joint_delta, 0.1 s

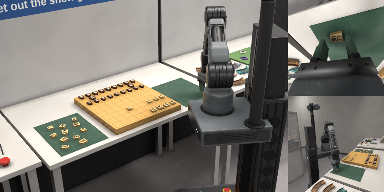R joints 97 41 111 0 28 144, 10 -419 41, 0 0 -100, 88 48 0, 47. Torso joints 495. Base. Camera 518 1542 968, -7 -90 -44, -100 9 -3

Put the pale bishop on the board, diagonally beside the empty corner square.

R499524492500484500500 B500500500
